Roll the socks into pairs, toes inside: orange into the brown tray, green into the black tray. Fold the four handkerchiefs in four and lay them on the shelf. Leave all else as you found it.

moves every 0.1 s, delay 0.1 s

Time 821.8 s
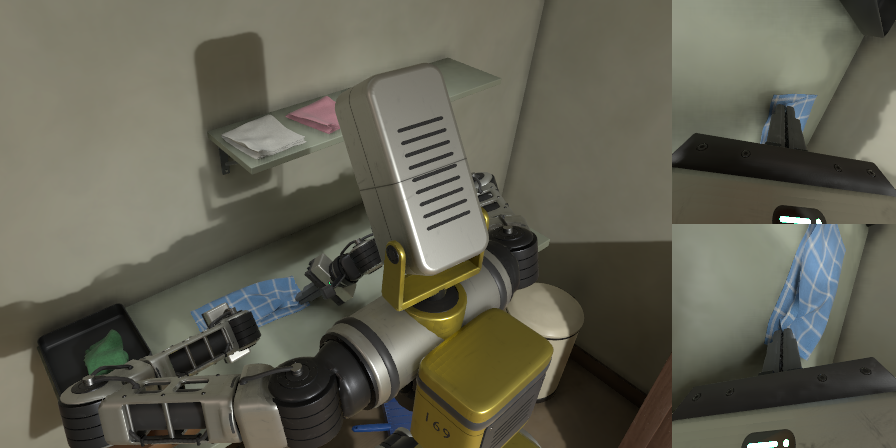C537 R479727478430570512431429515002e579669504 L435727451458570557454429554002e419667362

R503501498 L499501499
R502501498
R502501498 L500500499
hold
hold
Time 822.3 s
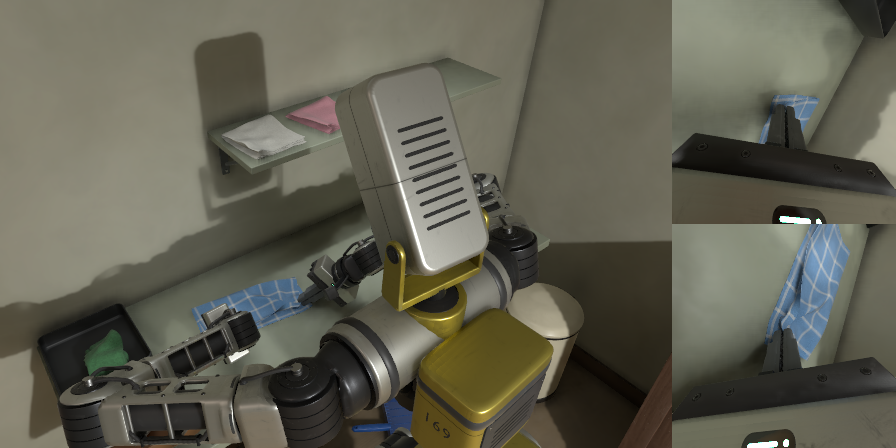C537 R480727477430570512431429515002e580670504 L435727450458570557454429554002e419667362

hold
R499499500500500500510 L499498501500500500510
R498498500500500500512 L499497502500500500512
R498498500 L498496502
R497499501500500499500 L498497502
hold
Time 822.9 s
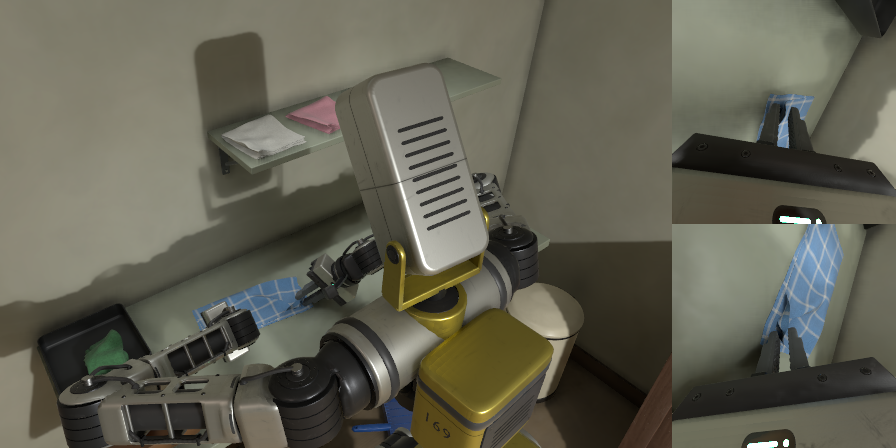C537 R479726478430571512431429515014e579669504 L434725451458570557454429554014e419666362

R500498500 L501499500
R507497499 L505498495
R514496498 L509496489
R517494496 L510493486e499495494
R517490496 L510490486
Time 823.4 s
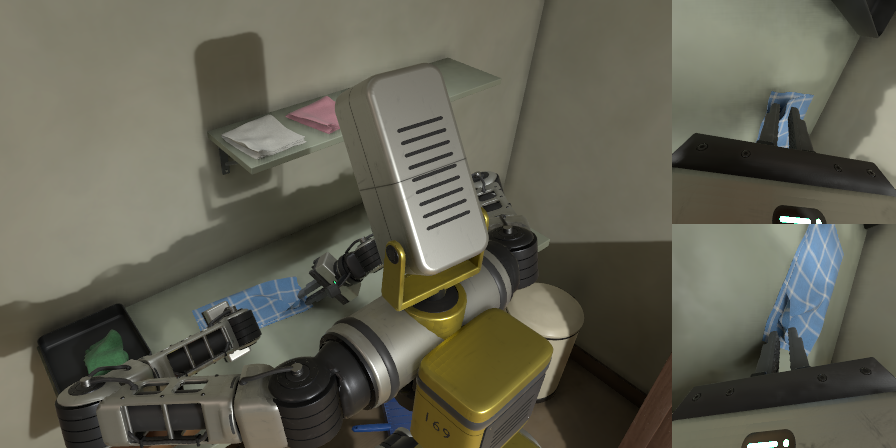C537 R484724477430571512431429515014e584668504 L437723447458570557454429554014e418665360

R517487497 L510487487
R515486497 L510486488
R509491498 L505491492
R503497500
L500500500
